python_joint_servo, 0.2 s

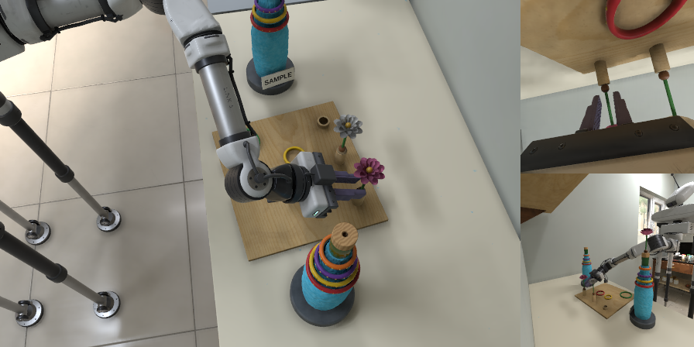R joints -14 98 117 96 153 71 68, 891 -244 82, 89 5 -45, -5 100 0, 22. Torso joints 634. Camera 682 -585 817, 4 47 -88, 99 -14 -3
arm.servo_j([-0.236, 1.706, 2.045, 1.672, 2.671, 1.246, 1.181])
arm.gripper.move(0.022)
torso.move(0.634)

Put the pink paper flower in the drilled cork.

arm.servo_j([-0.229, 1.701, 2.047, 1.635, 2.669, 1.219, 1.194])
arm.gripper.move(0.021)
